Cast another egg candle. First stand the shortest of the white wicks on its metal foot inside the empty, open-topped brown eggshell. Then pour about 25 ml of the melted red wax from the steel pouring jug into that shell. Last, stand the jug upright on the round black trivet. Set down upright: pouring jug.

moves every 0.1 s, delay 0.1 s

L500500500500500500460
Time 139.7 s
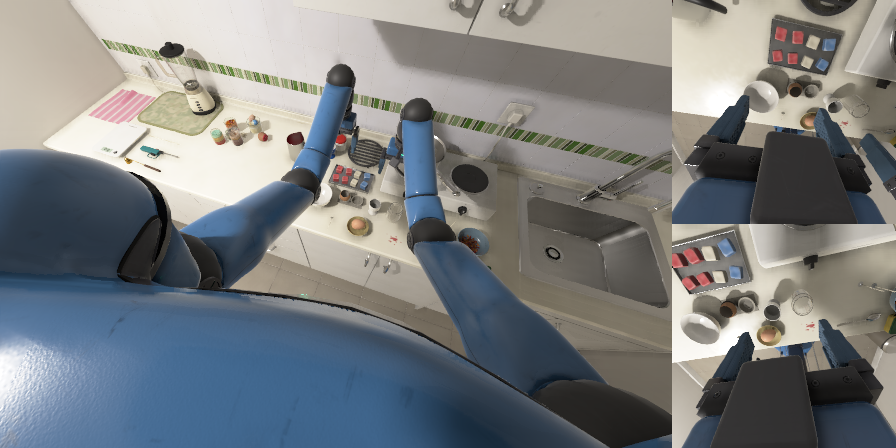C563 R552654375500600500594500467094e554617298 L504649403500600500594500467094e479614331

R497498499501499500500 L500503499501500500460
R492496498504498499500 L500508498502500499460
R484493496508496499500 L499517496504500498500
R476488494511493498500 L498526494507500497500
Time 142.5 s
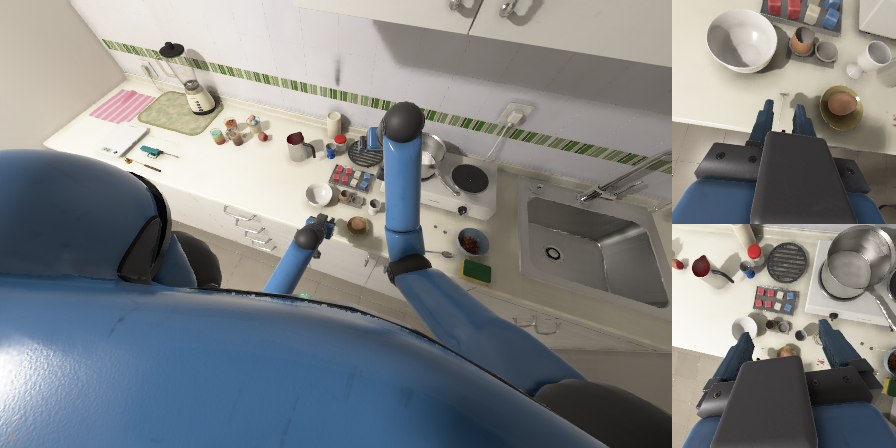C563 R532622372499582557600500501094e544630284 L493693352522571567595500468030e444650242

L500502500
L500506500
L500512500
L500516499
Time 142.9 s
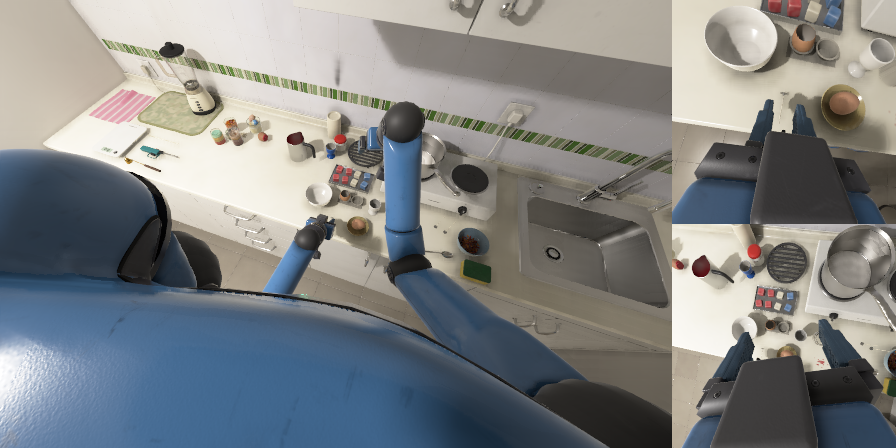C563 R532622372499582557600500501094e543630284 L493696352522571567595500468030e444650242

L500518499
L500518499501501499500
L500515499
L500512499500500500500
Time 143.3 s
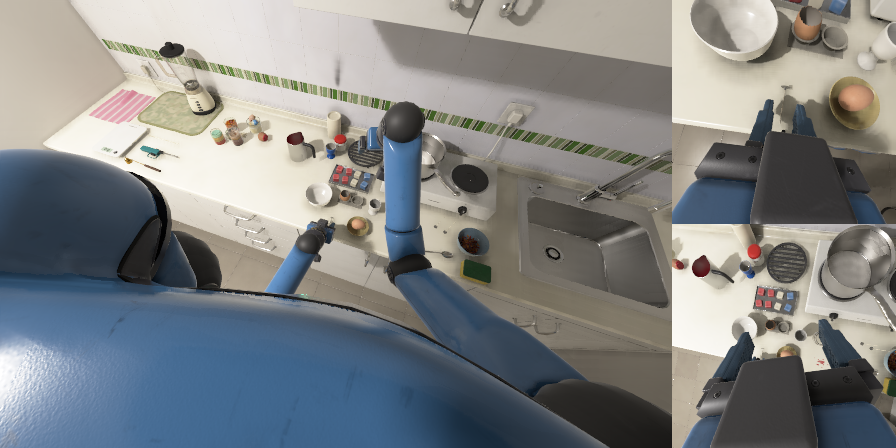C563 R532622372499582557600500501094e543630284 L493703352523570567595500467030e444650242

L500509500
L500506500
L500504500
L500502500
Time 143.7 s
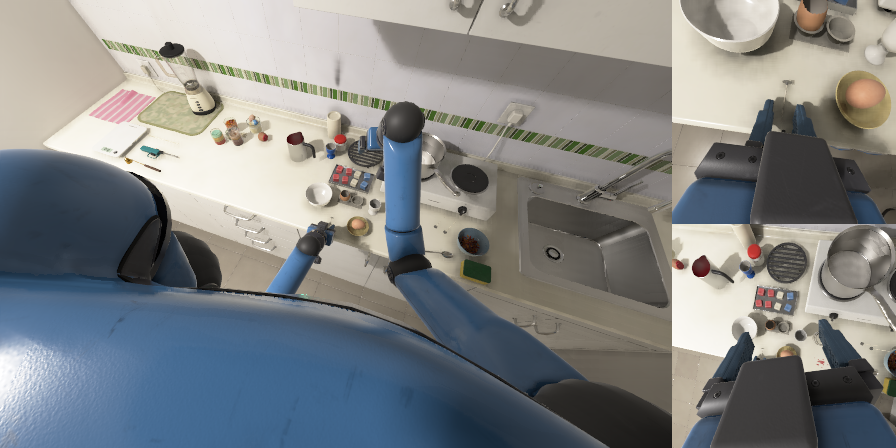C563 R532622372499582557600500501094e543630284 L493707352523570567595500468030e445650242

L500502500
hold
hold
L500502500499500500470
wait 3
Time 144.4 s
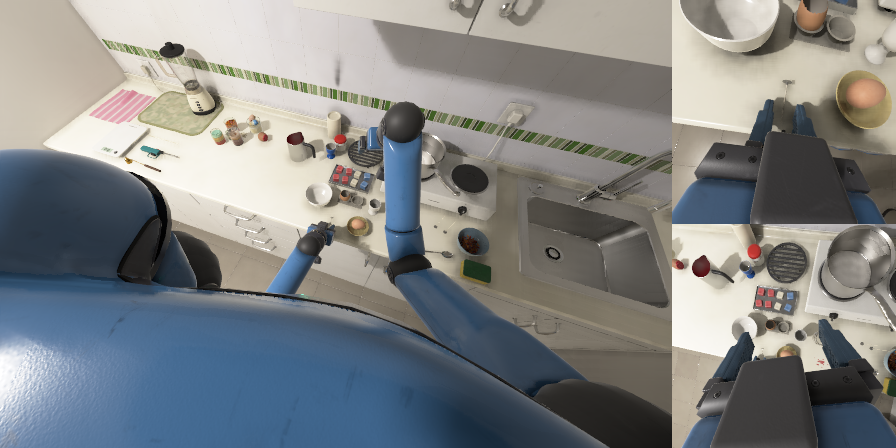C563 R532622372499582557600500501094e543630284 L493707352523570567595500468030e445650243

hold
hold
hold
hold
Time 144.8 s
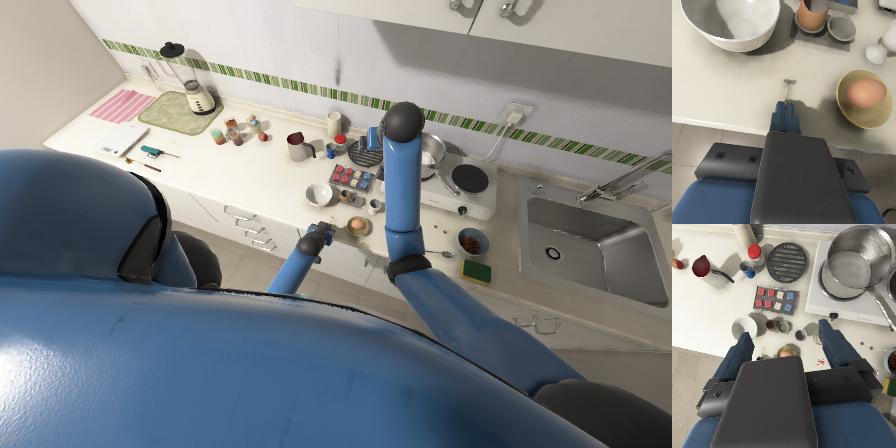C563 R532622372499582557600500501094e544630284 L493707352523570567595500468000e445650243

hold
L500498500
L500493500
L501485502498499499500
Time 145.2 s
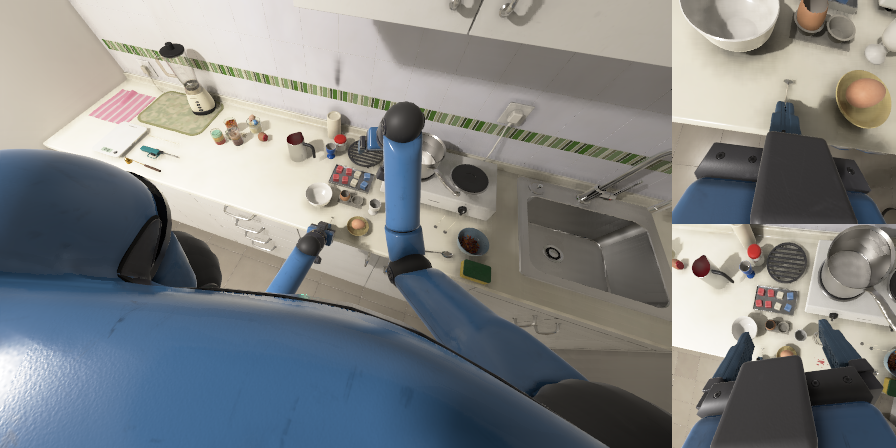C563 R532622372499582557600500501094e544630284 L493706352523571567595500468000e445650242

L501481503496497498500
L502480505493493496500
L503481508488490494500
L505484511484487493500
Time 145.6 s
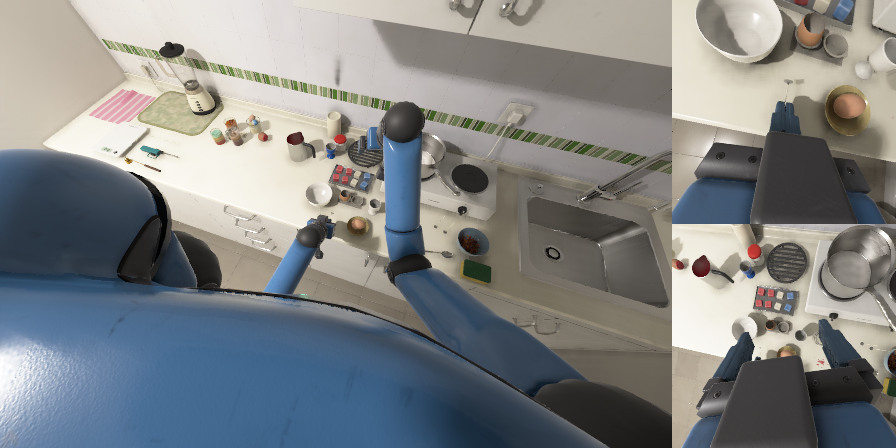C563 R532621373499582557600500501094e544630284 L494698355521577561597491478000e447651247

L506488513481484492500
L506489514480483491500
L506489514480484490500
L506488513481484490500
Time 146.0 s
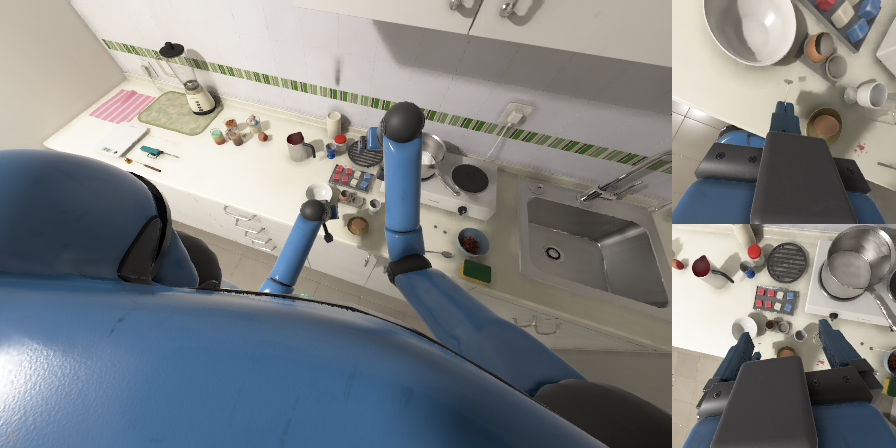C563 R532622372499582557600500501094e543630284 L496693359520588544597476503000e453652258

L506487512481484491500
L506487512480484491500
L507488512480484491500
L508489513480484491500
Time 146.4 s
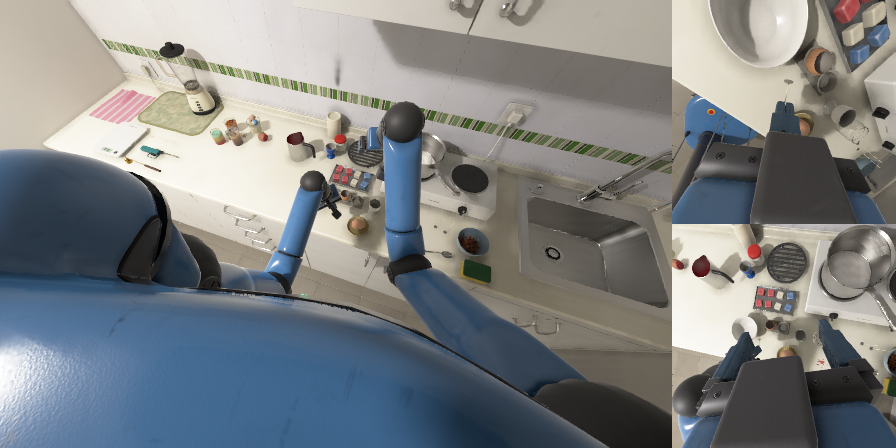C563 R532621372499582557600500501094e544630284 L499688365525594522588468535000e459651276

L508490514480484490500
L509492515481484490500
L509494516481484491500
L509496517480484491500
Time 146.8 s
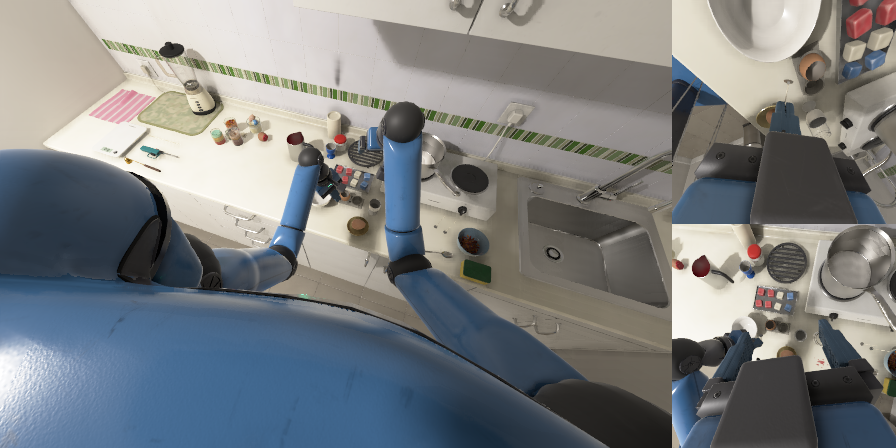C563 R532622372499582557600500501094e543630284 L503684372538593498568473568000e462645297

L509497517480484490500
L509497518481483491500
L510496518482484491500
L509498518484486492500
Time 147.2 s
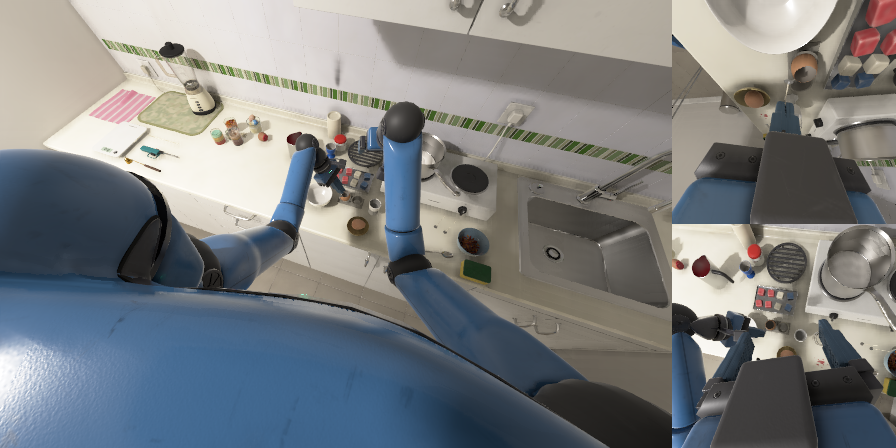C563 R532622372499582557600500501094e543630284 L507682380553583483546489588000e463637312

L508501517487489493500
L507504514491492495500
L504507509495495498500
L502507504
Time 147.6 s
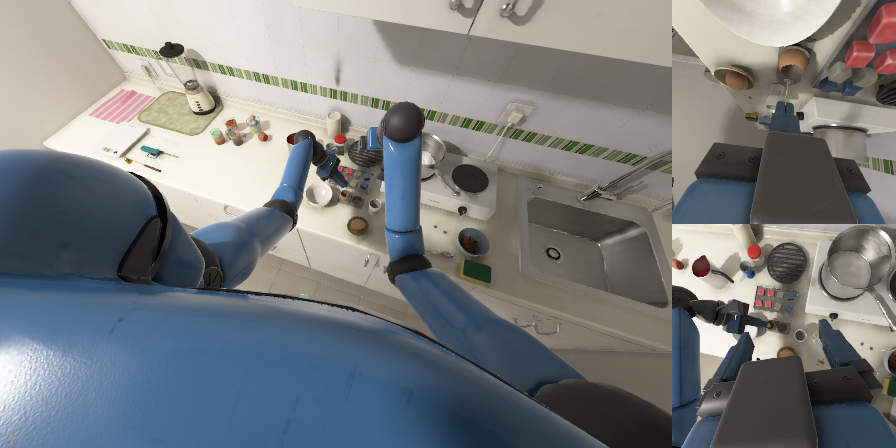C563 R532622372499582557600500501094e543630284 L510684386562575478534501594000e463629321

L501505501
hold
hold
hold
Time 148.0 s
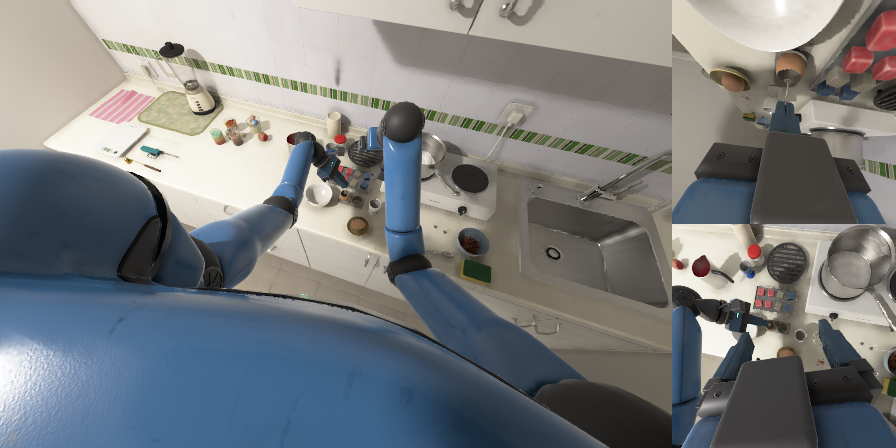C563 R532622372499582557600500501094e543630284 L511686387562576478533500594000e463629322

L499502500
L499504501
L500506501
L500508500
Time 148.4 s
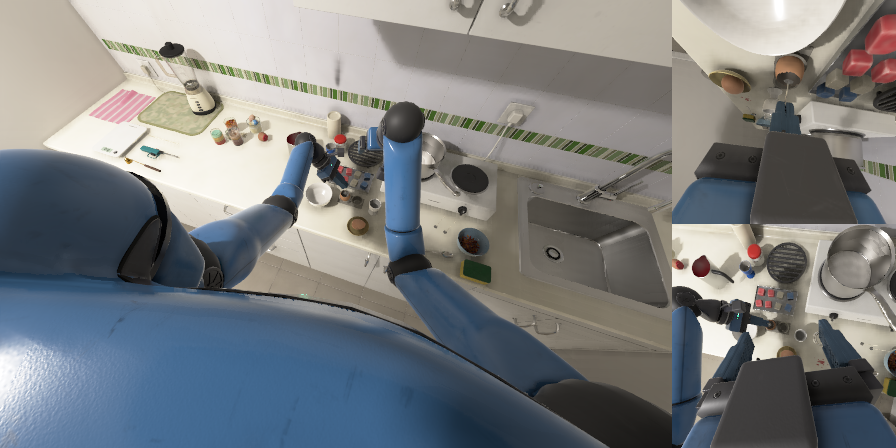C563 R532622372499582557600500501094e543630284 L510687387562576478533500594000e463629322

L500511500
L500513501
L500512500
L500511499
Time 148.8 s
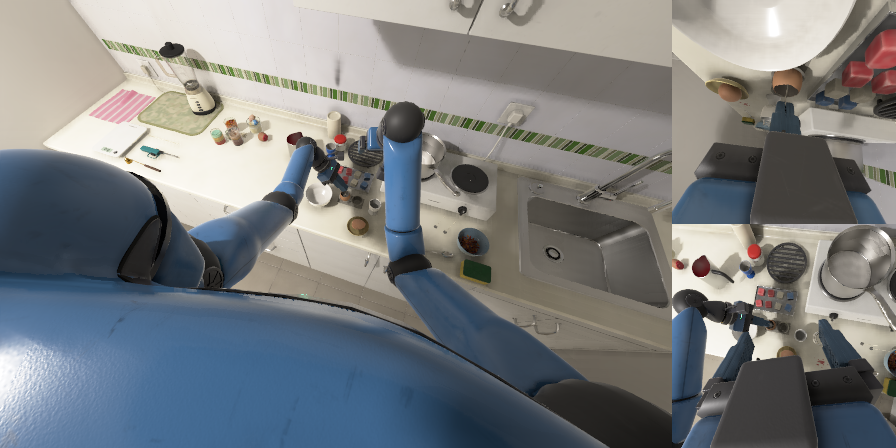C563 R532622372499582557600500501094e543630284 L510692387562576478533500594000e463627324

L500509500
L500506500
L500503500
L500502500
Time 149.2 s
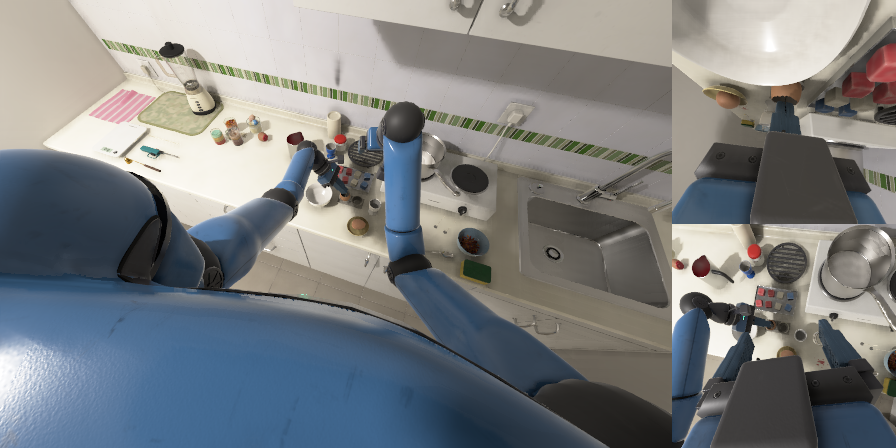C563 R532622372499582557600500501094e543630284 L510696387562576478533500594000e463625325

hold
hold
L500500499500500500514
L500500499500500500509
hold
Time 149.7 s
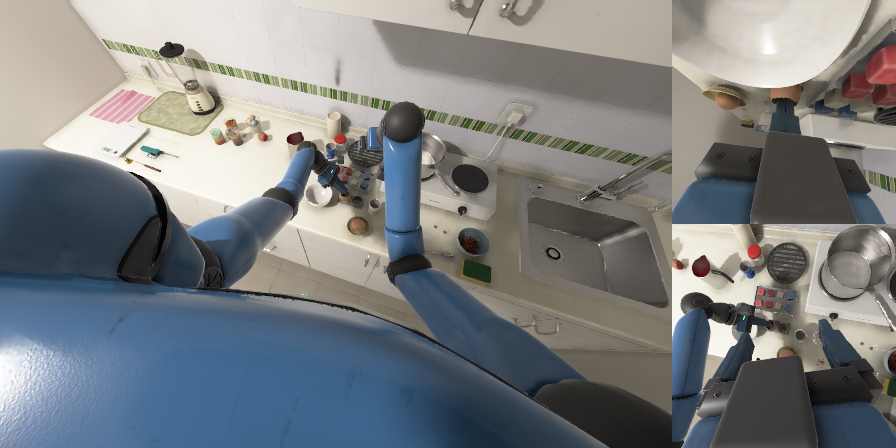C563 R532622372499582557600500501094e543630284 L510696387562576478533500594000e463625325

hold
hold
hold
hold
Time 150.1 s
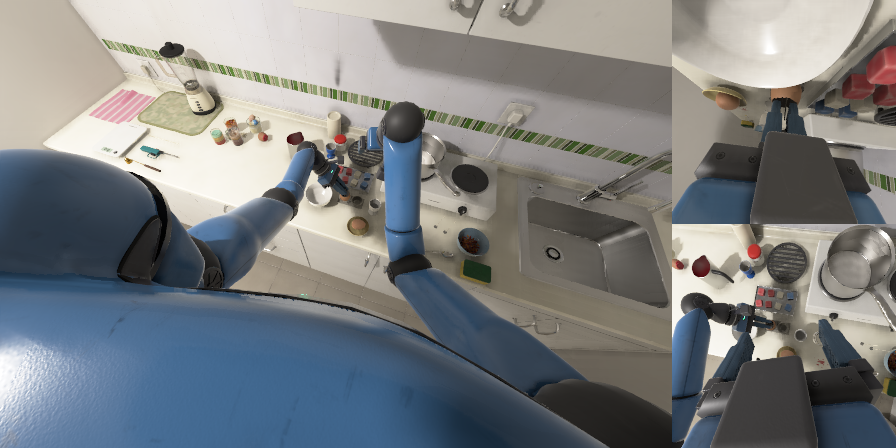C563 R532622372499582557600500501094e543630284 L510696387562576478533500594009e463625325

hold
hold
L499497500500500500540
L498493501500500500540
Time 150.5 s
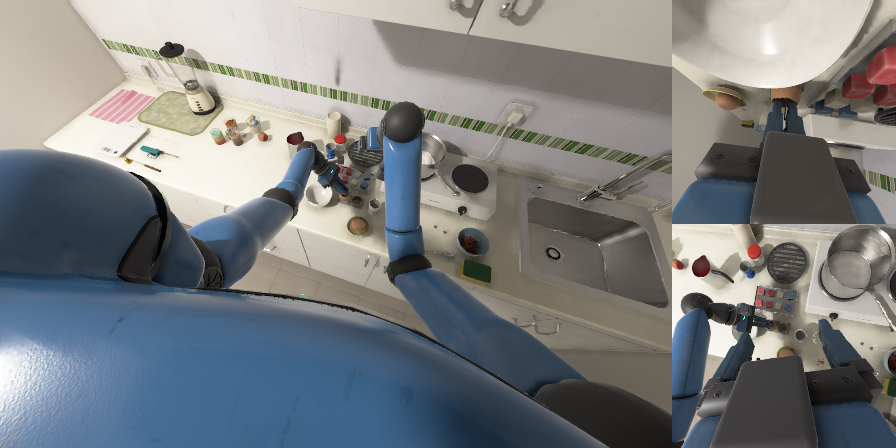C563 R532622372499582557600500501094e543630284 L510696387562576478533500594009e463625325

L496487502501500500540
L494481504502500502540
L490476509504501507540
L485472514507503512540
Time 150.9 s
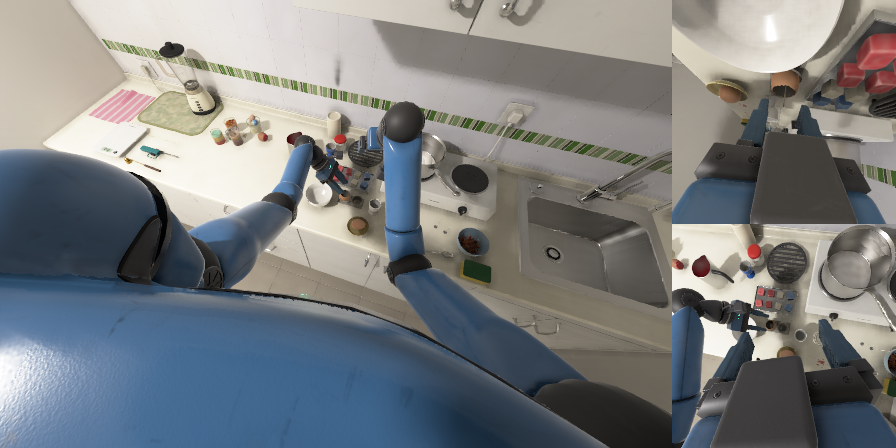C563 R532622372499582557600500501094e544630284 L508690389559578480533499594050e463627323

L481469521511505517537
L478468526513505521500
L476467528514505524500
L475466529515506525500
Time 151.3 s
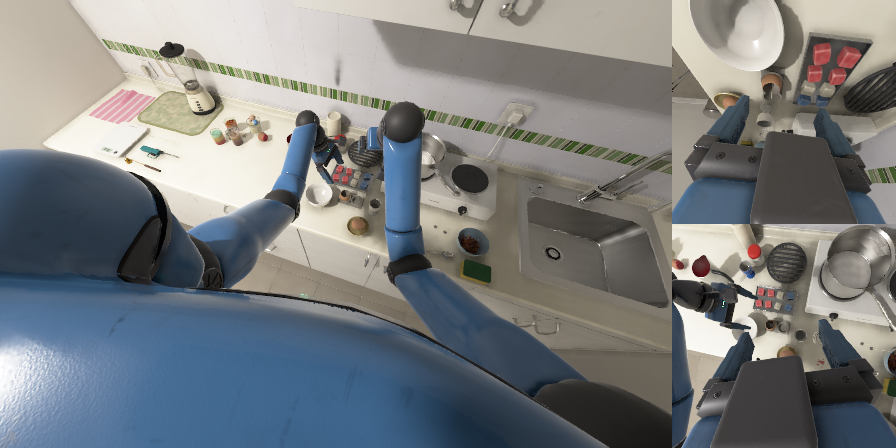C563 R532622372499582557600500501094e544630284 L499676399535593492541493591094e465626324

L475465530516506525500
L475464531516506525500
L475464530515506526500
L474463531516506526500
